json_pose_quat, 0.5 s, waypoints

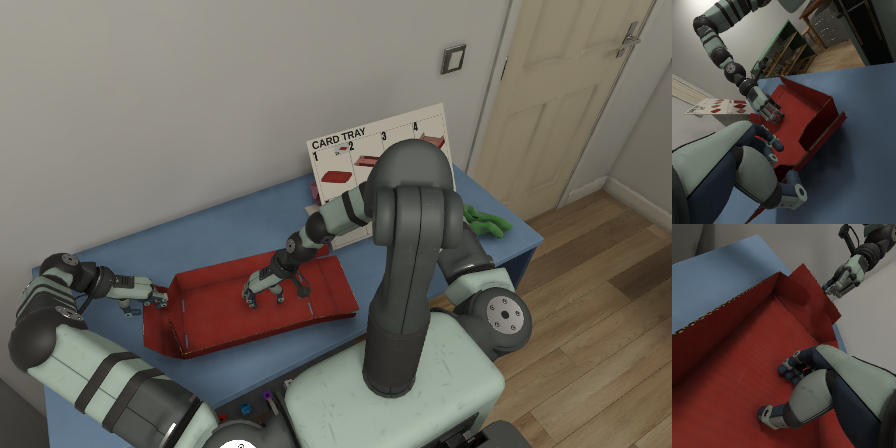R 479 38 14, 0 0 -100, 39 92 0, 47, tips 11 8 104, 18 66 105, 3 69 105, -10 70 102. L 530 282 83, -2 -10 -99, 20 97 -10, 18, tips 13 -18 90, 14 -62 91, 5 -37 63, -8 -34 56. Base. Camera -152 192 911, 62 -34 -71, -48 -88 0
{"right": {"position": [0.479, 0.038, 0.014], "rotation": [0.001, 0.199, 0.980, 0.001], "gripper": 0.047, "thumb": [0.011, 0.008, 0.104], "index": [0.018, 0.066, 0.105], "middle": [0.003, 0.069, 0.105], "ring": [-0.010, 0.070, 0.102]}, "left": {"position": [0.530, 0.282, 0.083], "rotation": [0.003, -0.102, -0.994, 0.050], "gripper": 0.018, "thumb": [0.013, -0.018, 0.090], "index": [0.014, -0.062, 0.091], "middle": [0.005, -0.037, 0.063], "ring": [-0.008, -0.034, 0.056]}, "base": [0.000, 0.000, 0.000]}

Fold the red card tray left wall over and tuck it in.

{"right": {"position": [0.477, 0.037, 0.005], "rotation": [-0.002, 0.199, 0.980, -0.001], "gripper": 0.046, "thumb": [0.012, 0.010, 0.105], "index": [0.018, 0.069, 0.106], "middle": [0.003, 0.068, 0.105]}, "left": {"position": [0.541, 0.327, 0.118], "rotation": [0.007, -0.098, -0.993, 0.070], "gripper": 0.019, "thumb": [0.014, -0.018, 0.090], "index": [0.014, -0.061, 0.091], "ring": [-0.009, -0.033, 0.056]}}
